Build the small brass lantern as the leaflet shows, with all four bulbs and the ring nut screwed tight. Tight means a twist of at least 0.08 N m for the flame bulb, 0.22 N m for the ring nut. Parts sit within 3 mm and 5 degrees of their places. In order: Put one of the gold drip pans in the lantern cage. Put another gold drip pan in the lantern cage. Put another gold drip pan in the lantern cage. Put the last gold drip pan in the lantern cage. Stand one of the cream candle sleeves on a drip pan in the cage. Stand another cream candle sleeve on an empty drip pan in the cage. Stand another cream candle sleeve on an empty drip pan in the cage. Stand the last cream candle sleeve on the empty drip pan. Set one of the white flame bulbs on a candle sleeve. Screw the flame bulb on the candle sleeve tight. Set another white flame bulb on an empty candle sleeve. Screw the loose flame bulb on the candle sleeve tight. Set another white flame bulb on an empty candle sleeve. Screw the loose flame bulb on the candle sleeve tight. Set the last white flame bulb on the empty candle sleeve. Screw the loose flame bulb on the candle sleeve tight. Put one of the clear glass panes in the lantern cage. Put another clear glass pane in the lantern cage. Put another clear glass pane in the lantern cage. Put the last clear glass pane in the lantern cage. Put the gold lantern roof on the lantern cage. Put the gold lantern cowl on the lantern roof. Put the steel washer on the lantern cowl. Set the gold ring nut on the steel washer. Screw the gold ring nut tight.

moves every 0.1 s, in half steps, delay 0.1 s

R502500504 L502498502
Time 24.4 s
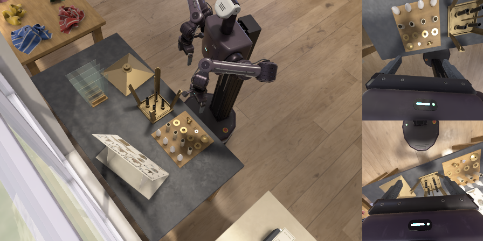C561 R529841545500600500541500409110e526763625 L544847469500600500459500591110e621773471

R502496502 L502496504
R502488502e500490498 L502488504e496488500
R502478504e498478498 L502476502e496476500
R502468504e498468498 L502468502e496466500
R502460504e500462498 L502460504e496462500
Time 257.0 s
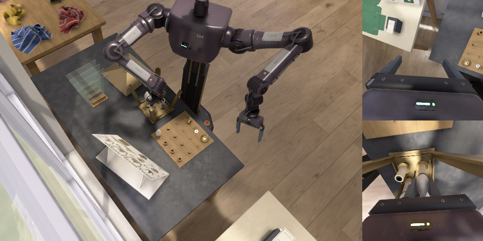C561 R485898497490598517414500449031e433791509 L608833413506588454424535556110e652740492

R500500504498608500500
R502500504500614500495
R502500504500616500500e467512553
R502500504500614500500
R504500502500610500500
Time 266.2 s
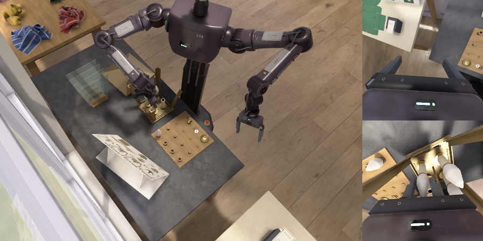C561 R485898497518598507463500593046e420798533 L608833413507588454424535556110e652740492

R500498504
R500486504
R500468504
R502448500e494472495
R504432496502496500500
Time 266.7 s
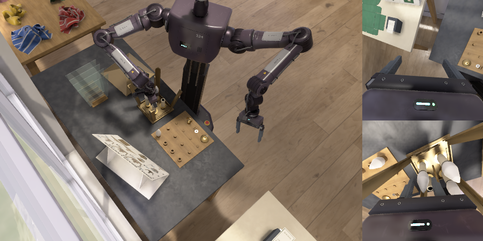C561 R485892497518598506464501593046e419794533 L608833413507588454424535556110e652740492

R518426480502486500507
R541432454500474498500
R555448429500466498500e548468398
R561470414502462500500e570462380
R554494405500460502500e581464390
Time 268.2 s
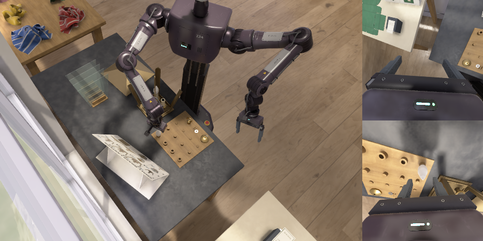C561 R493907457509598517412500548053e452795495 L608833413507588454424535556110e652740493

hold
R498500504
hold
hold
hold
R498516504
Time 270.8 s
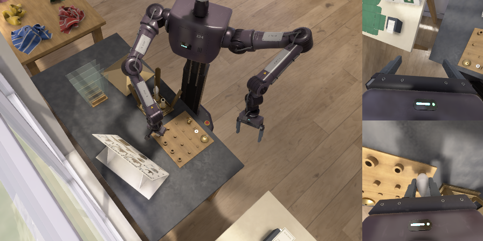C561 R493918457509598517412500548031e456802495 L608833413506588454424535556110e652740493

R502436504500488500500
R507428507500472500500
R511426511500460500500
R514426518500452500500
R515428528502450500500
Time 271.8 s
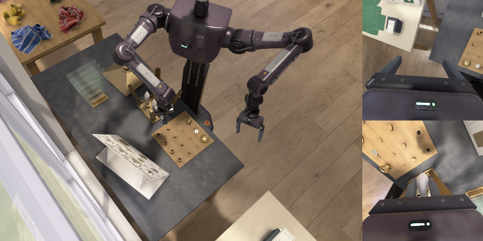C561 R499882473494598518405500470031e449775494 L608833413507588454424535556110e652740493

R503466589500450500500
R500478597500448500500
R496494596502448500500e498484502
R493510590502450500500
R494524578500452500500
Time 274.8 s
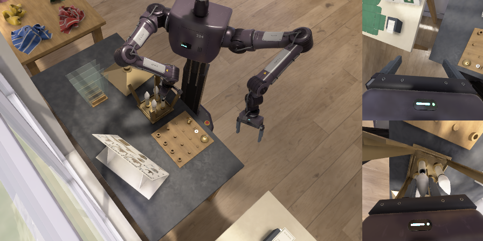C561 R498892509483598509455500411031e452780492 L608833413506588454424535556110e652740492

R498508504
R498510502
R498510502
R498508502
R500508502e496514504
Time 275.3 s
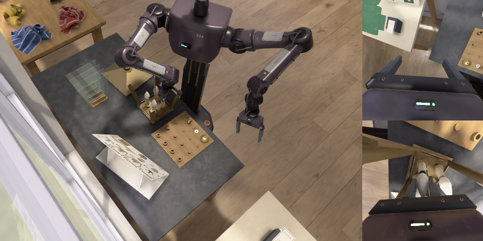C561 R498895509483598508455500411031e453782492 L608833413506588454424535556110e652740492

R500510504e491522507
R498508504e489522509
R498506504
R500498504e504492496
Re506492497
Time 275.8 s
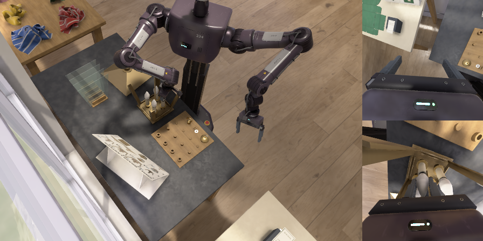C561 R498896509483598508455500411031e452785493 L608833413507588454424535556110e652740492

hold
hold
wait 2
R500498504500538500505
R501498506500572500500
R501498506500572500500
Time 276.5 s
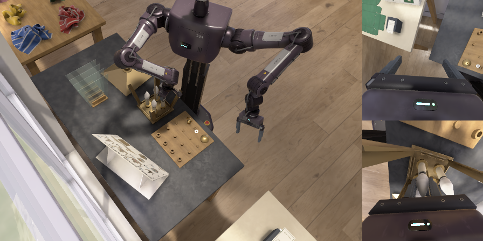C561 R498896509485598512438500421031e448786495 L608833413506588454424535556110e652740492

R501498506500558500514
R501498506500538500510
R500500502
R498500500500470500500
R498500500500430500500
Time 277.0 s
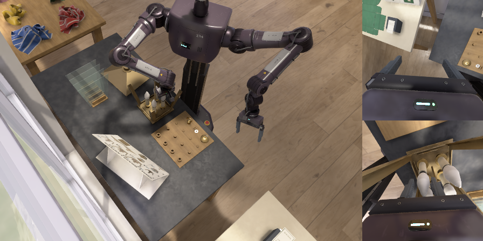C561 R499896510490598516416500446045e445787497 L608833413506588454424535556110e652740492

R498500500500404500506e546476466
R496498502500390500500
R498498502500386500500e528496485
R498500502500386498500e506506499
R498500502500388498500e491508505
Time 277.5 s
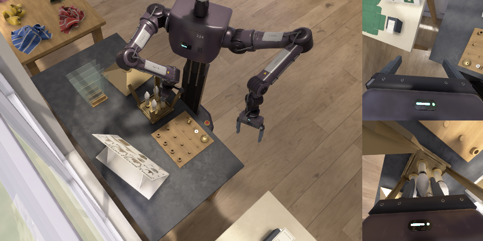C561 R499896509481598501498500400041e454785492 L608833413506588454424535556110e652740492

R498500500498392500500e476520516
R498500500498412500500e459522524
R500498502500434500487e468508519
R500500502500458500500
hold
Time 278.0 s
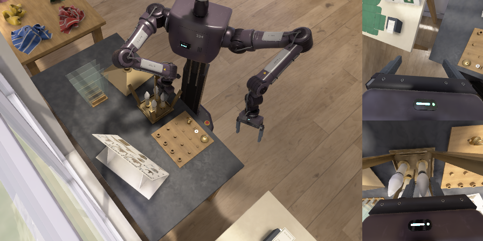C561 R498896509487598486573500432041e448788496 L607833413507588454424535556110e652740492

R500498502500526500500
R500498504500566500500
R497500506500594500500
R499500506500610500500
R499500506500614500495e493518509
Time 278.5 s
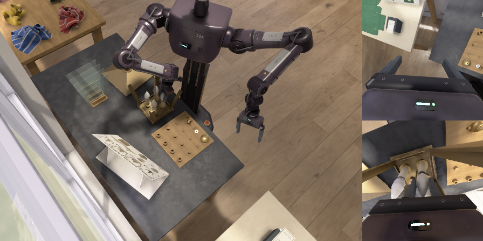C561 R498896509482598495529500404031e448793497 L608833413506588454424535556110e652740492

R499500506500614500500e491498505
R499500506500614500500
R501500506500612500500
R501500506500592500500
R501500506500568500515
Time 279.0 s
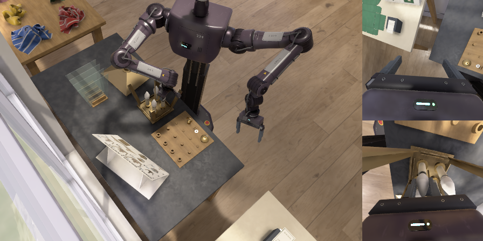C561 R498896509487598514430500429031e442796502 L608833413506588454424535556110e652740492

R501500506500542500509
R501500506500516500500
R499500506500474500500e514488483
R500500504500432500500
R498498500498404500500
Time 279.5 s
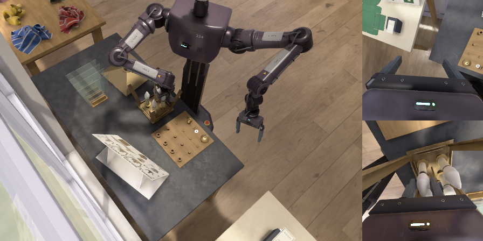C561 R498897510488598515423500437040e443795501 L608833413507588454424535556110e652740493

R496498500498390500500
R496498500500386500500
R498500500500386500500
R498500500500386500500
R498498500500388500500
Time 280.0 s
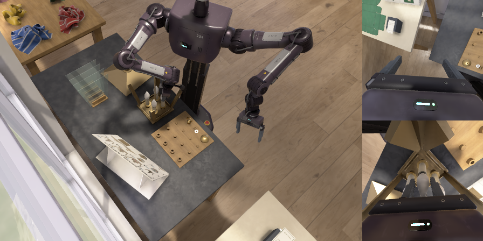C561 R498897509482598497518500402040e451790495 L608833413506588454424535556110e652740492

R500498502500408500500e485492507
R500500502500432500488
R500500502500458498500
hold
R500498502498526500500
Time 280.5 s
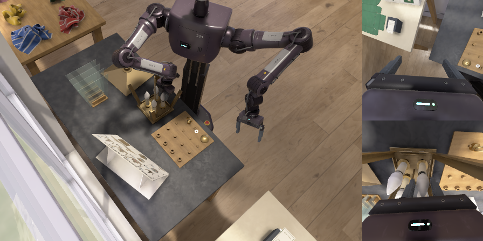C561 R498896509488598486575500434040e448787496 L608833413507588454424535556110e652740492

R500500502500566500500
R498500504500594500500
R497500506500610500500
R497500506500614500495e493520511
R499500506500614500500e495502506
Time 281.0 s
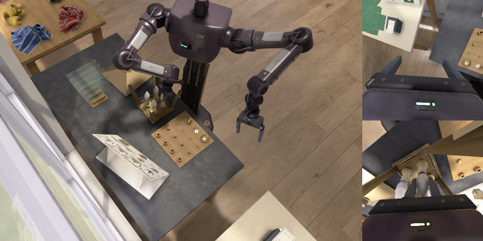C561 R498896509482598499507500400031e447794498 L608833413506588454424535556110e652740492

R499500506500614500500
R501500506500612502500
R501500506500592500500
R501500506500568500514
R501500506500542500509
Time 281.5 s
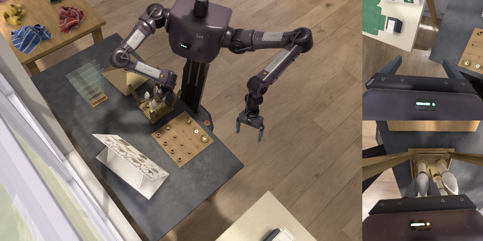C561 R498897509488598515421500439031e441796503 L608833413507588454424535556110e652740492

R501500506500520500500
hold
hold
R498500500500500500500
hold
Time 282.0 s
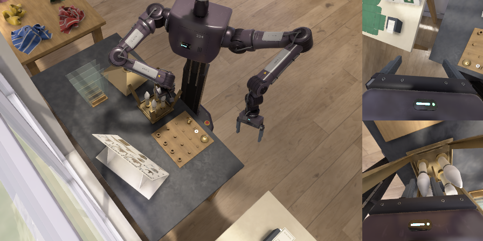C561 R499897510490598517413500451040e440797504 L608833413506588454424535556110e652740492

hold
hold
hold
R500498504498462500500
R498498502498424500500e529484471
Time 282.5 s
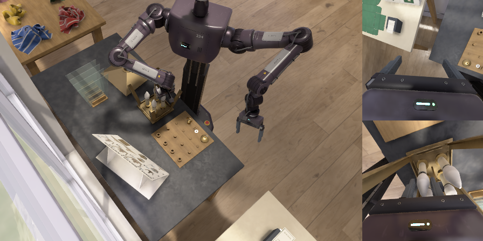C561 R499897509489598515419500441040e441796503 L608833413507588454424535556110e652740492

R498500502500402500500
R498500502500390500500
R498498500500386500500
R498498500500386500500
R498500502500386500500
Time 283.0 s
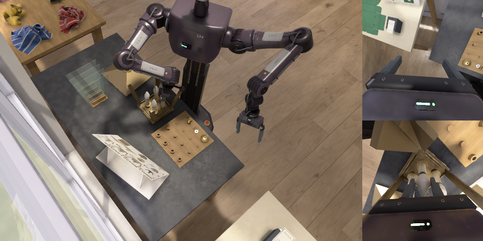C561 R499897509481598498510500400040e450791495 L608833413506588454424535555110e652740492

R498500502500390500500
R498500502500410500500e485490507
R500498500500436498488
R500498502500462498500
R498500502500488500500
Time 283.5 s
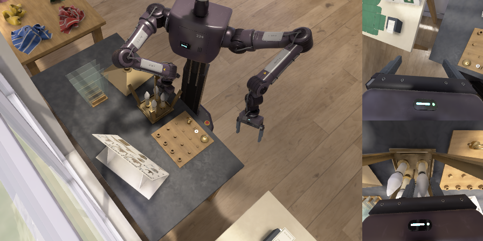C561 R498897509488598486575500433040e448787496 L608833413507588454424535556110e652740492

R500500502500530500500
R500500504500570500500
R499500506500596500500
R499500506500610500500
R499500506500614500495e491516509
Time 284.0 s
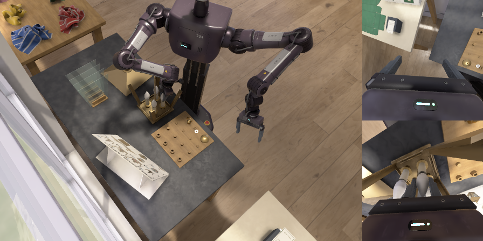C561 R498897509481598497517500401031e448793497 L608833413506588454424535556110e652740492

R501500506500616500500e487500507
R501500506500616500500
R501500506500610500500
R501500506500588500500
R501500506500564500514
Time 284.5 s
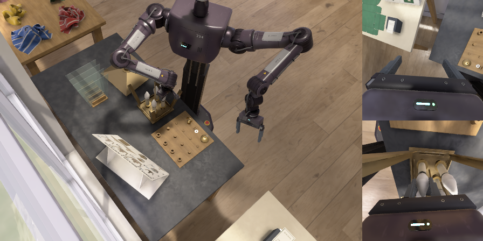C561 R498897509488598515424500435031e442796502 L608833413507588454424535556110e652740492

R502500504500540500509
R502500504500514500500
R502500504500470500500e516490483
R498498502498428500500
R496498500498402500500
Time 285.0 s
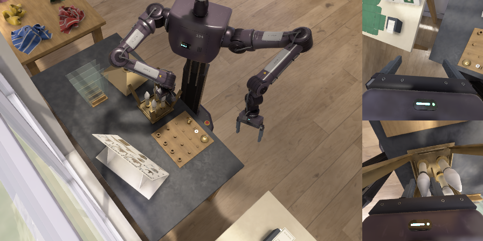C561 R499897509487598513430500429040e443795501 L608833413507588454424535556110e652740492

R496500500500390500500
R496500500500386500500
R496498500500386500500
R498500502500386500500
R500500502500390500500
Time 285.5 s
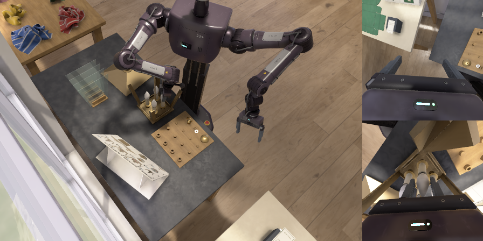C561 R498897509482598494531500405040e450790495 L608833413506588454424535556110e652740492

R500498502500410500500e481492506
R500498500500434500488e457516526
R500500502500462498500
hold
R498500504500528500500
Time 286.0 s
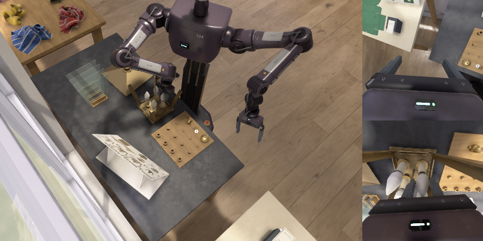C561 R498897508488598486575499434032e446790498 L607833413507588454424535556110e652740492

R498500504500570502500
R497500506500598500500
R499500506500610500495e506512499
R499500506500614500500e506500497
R499500506498614500500e498488498
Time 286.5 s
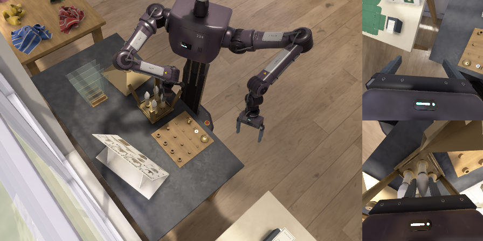C561 R498897509481598501494500400031e447795498 L608833413506588454424535556110e652740492

R501500506498614500500
R501500506500610500500
R501500506500590500500
R501500506500566500515
R501500506500540500509
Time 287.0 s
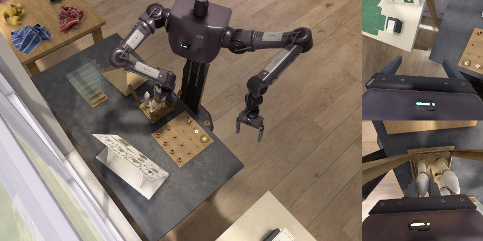C561 R498897509490598516417500444031e440796503 L608833413507588454424535556110e652740493

R501500506500512500500
R500500504500468500500e516490483
R498498500500428500500
R496498500498404500500
R496500500498390500500
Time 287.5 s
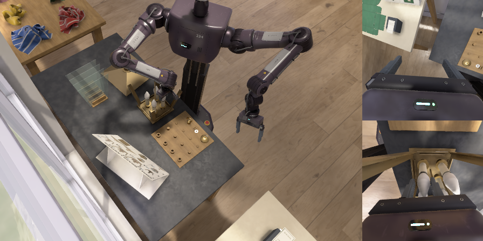C561 R499897509484598510446500416040e445794499 L608833413506588454424535556110e652740492

R496500500500386500500
R498498500500386500500
R498500500498386500500
R498500502498390500500
R500498502500410500500e485490507
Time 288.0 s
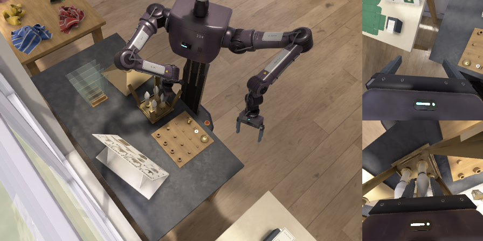C561 R498897509484598490550499414040e451788494 L608833413506588454424535556110e652740492

R500498502500436500488e463516526
R498500502500462500500
R498500502500480500500e487502509
hold
hold
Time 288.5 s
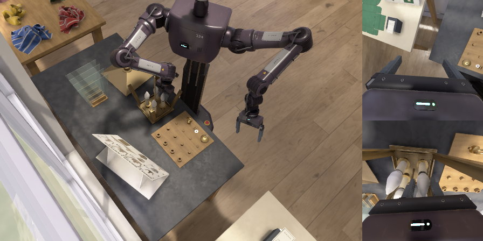C561 R498897508488598485577499436032e446790498 L608833413507588454424535556110e652740492

hold
hold
R500500504500500500495
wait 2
R500500504500536500500
R499500506500576500500
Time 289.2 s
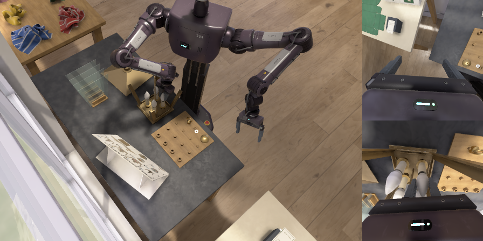C561 R498897508487598485574499433031e446792498 L608833413507588454424535556110e652740492

R499500506500598500500
R499500506500610498500e506512503
R499500506500614498500e500496500
R501500506500614500500e492492501
R501500506500616500500e485494509
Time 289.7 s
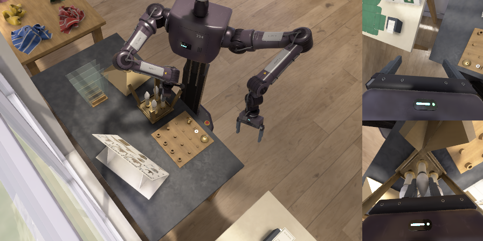C561 R498897509481598503484500401031e447794498 L608833413507588454424535556110e652740492

R503500506500612500500
R503500506500590500500
R502500504500564500515
R502500504500538500509
hold
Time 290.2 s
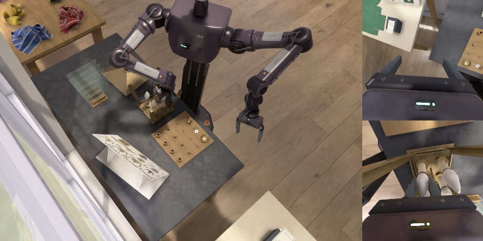C561 R498897509489598517416500447031e441796503 L607833413507588454424535556110e652740492

R502500504498470500500
R500500504498430500500
R500500502500402498500
R500500502500388500500e535478467
R498498500500384500500
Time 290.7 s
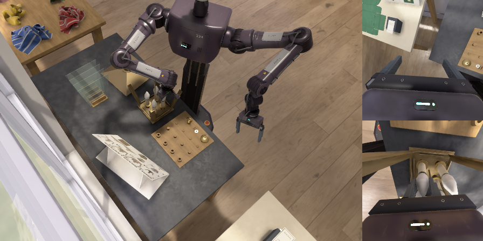C561 R498897509483598509455500411040e447793497 L608833413506588454424535556110e652740492

R496498500500384500500
R496500500500384500500
R498500500500390500500
R500498500498410498500e485492511
R500498502500434498488e459516530
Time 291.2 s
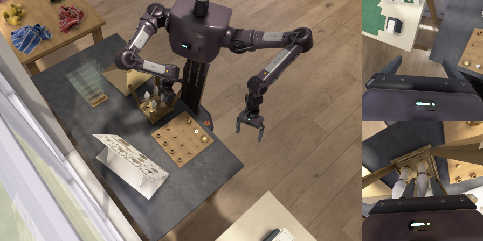C561 R498897508484598489557500418040e450788495 L608833413507588454424535556110e652740492

R498500504500462500500
hold
R500500502500530500500
R500498502500570500500
R497500506500596500500
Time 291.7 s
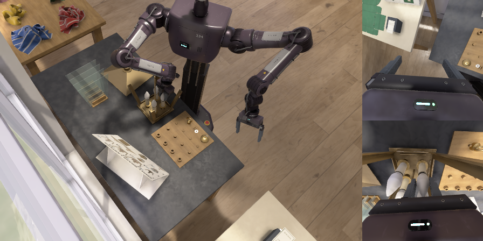C561 R498897508486598488562500422031e447792497 L608833413507588454424535556110e652740492

R499500506500610500500
R499500506500614500495e502504500
R499500506500614500500e498492500
R501500506500614500500e489490505
R501500506500612500500
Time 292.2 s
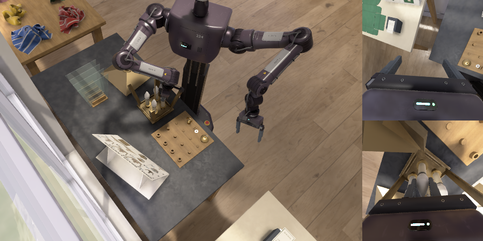C561 R498897509482598507462500408031e446794499 L608833413507588454424535556110e652740492

R501500506500590500500
R501500506500564500514
R501500506500538500509
hold
R500500504500470500500
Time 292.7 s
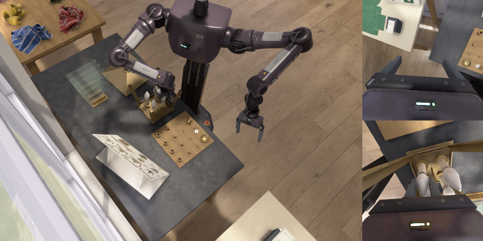C561 R498898509490598517414500449031e440796504 L608833413507588454424535556110e652740492

R500500504500428500500
R498498500498402500500e538478466
R496498500498390500500
R496500500500386500500
R498500500500386500500
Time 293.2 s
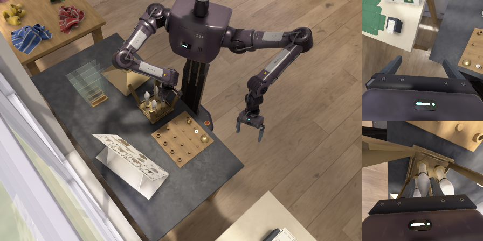C561 R499898509482598504476500403040e449792496 L608833413506588454424535556110e652740492

R498498500500386500500
R498498502500390500500
R500498500500410500500e479494508
R500500500500436500488e457518526
R498500502500462498500
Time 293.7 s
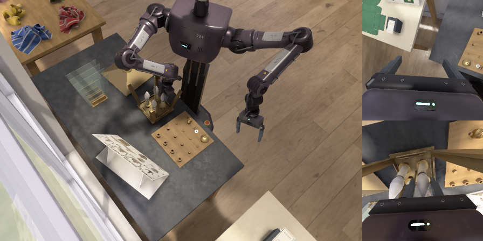C561 R499897508486598487567500426040e448789496 L608833413506588454424535556110e652740492

hold
R500500504500530500500
R500500504500570502500
R499500506500596500500
R499500506500612500495
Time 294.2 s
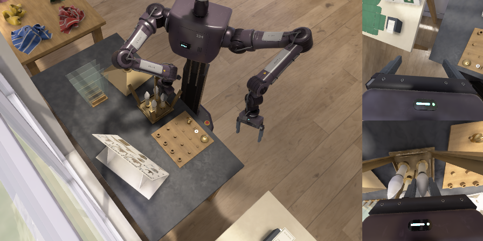C561 R498897508483598491548500412031e448794497 L608833413506588454424535556110e652740492

R499500506500616500500e498508504
R501500506498616500500
R501500506500616500500e485494509
R501500506500612500500e479488510
R501500506498590500500
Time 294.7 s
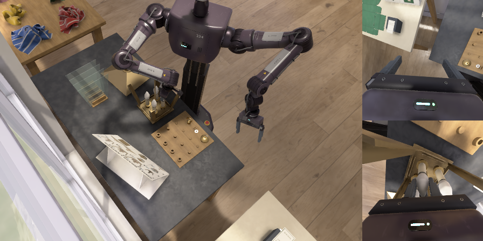C561 R498898509484598511443500418031e444794500 L608833413506588454424535556110e652740492

R502500504498564500514
R502500504500538500509
R502500504500518500500
hold
R500500504500502500500
